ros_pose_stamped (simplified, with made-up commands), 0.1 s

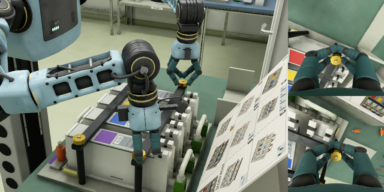R 518 -320 154, 8 4 -100, 41 -91 0, 0, tips 19 -8 126, 19 1 124, -19 19 130, -19 -19 130. L 496 69 154, -4 8 -100, 92 39 0, 0, tips 19 8 126, 19 -2 124, -19 -19 130, -19 19 130. Base. Camera 710 -896 636, -29 82 -49, 94 35 3
right_pose: {position: {x: 0.5179, y: -0.3196, z: 0.1536}, orientation: {x: -0.977, y: -0.209, z: -0.043, w: 0.011}}
right_gripper: {position: 0.0000}
right_thumb: {thumb_x: 0.0186, thumb_y: -0.0082, thumb_z: 0.1263}
right_index: {index_x: 0.0186, index_y: 0.0014, index_z: 0.1239}
right_middle: {middle_x: -0.0186, middle_y: 0.0190, middle_z: 0.1302}
right_ring: {ring_x: -0.0186, ring_y: -0.0192, ring_z: 0.1304}
left_pose: {position: {x: 0.4959, y: 0.0693, z: 0.1538}, orientation: {x: -0.552, y: -0.833, z: -0.024, w: 0.037}}
left_gripper: {position: 0.0000}
left_thumb: {thumb_x: 0.0187, thumb_y: 0.0079, thumb_z: 0.1259}
left_index: {index_x: 0.0186, index_y: -0.0018, index_z: 0.1240}
left_middle: {middle_x: -0.0186, middle_y: -0.0191, middle_z: 0.1302}
left_ring: {ring_x: -0.0186, ring_y: 0.0191, ring_z: 0.1304}
base: {forward: 0.0000, left: 0.0000, turn_left: 0.000}

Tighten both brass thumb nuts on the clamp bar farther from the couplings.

right_pose: {position: {x: 0.5195, y: -0.3249, z: 0.1536}, orientation: {x: -0.997, y: -0.063, z: -0.040, w: 0.002}}
right_gripper: {position: 0.0005}
right_thumb: {thumb_x: 0.0186, thumb_y: 0.0086, thumb_z: 0.1169}
right_index: {index_x: 0.0186, index_y: -0.0207, index_z: 0.1069}
right_middle: {middle_x: -0.0186, middle_y: -0.0226, middle_z: 0.1024}
right_ring: {ring_x: -0.0186, ring_y: 0.0221, ring_z: 0.1026}
left_pose: {position: {x: 0.5013, y: 0.0706, z: 0.1543}, orientation: {x: -0.669, y: -0.742, z: -0.029, w: 0.033}}
left_thumb: {thumb_x: 0.0187, thumb_y: -0.0079, thumb_z: 0.1168}
left_index: {index_x: 0.0186, index_y: 0.0203, index_z: 0.1072}
left_middle: {middle_x: -0.0186, middle_y: 0.0215, middle_z: 0.1033}
left_ring: {ring_x: -0.0186, ring_y: -0.0220, ring_z: 0.1027}
